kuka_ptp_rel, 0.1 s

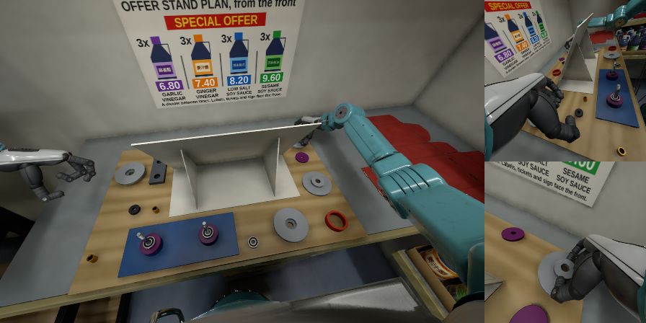R joints 52 32 -25 53 63 -57 -2, 644 -330 31, 0 38 -92, 100 1 0, 25, tips 16 19 107, 17 73 107, 6 45 63. L joints 36 52 -6 89 99 -100 -23, 419 340 164, -36 -30 -88, -64 77 0, 26, tips 16 -18 107, 17 -76 107, 6 -44 74. Torso joints 353. Base. Camera 130 -13 526, 65 -11 -75, -16 -99 0

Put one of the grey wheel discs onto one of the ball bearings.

R: PTP_REL {A1 -0.06, A2 0.44, A3 0.07, A4 1.09, A5 -0.11, A6 -0.60, A7 0.76}
R: GRIP(9.4)
R: SET_middle({middle_x 0.0, middle_y -0.2, middle_z 1.2})
L: PTP_REL {A1 -0.06, A2 0.03, A3 0.05, A4 0.08, A5 0.03, A6 0.02, A7 0.03}
L: GRIP(26.2)
